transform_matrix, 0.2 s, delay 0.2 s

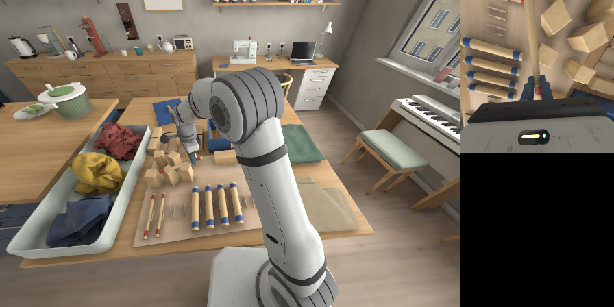R 485 344 999, -4 0 -100, 86 51 -3, 13. Base. Head 3 46. Camera 5 154 1542, 70 3 -72, 5 -100 0
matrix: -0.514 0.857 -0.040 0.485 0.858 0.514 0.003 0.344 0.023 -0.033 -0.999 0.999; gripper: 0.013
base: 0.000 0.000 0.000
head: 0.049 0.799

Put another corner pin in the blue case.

matrix: 0.005 0.998 -0.056 0.549 1.000 -0.004 0.020 0.296 0.020 -0.056 -0.998 0.999; gripper: 0.000
head: 0.048 0.799
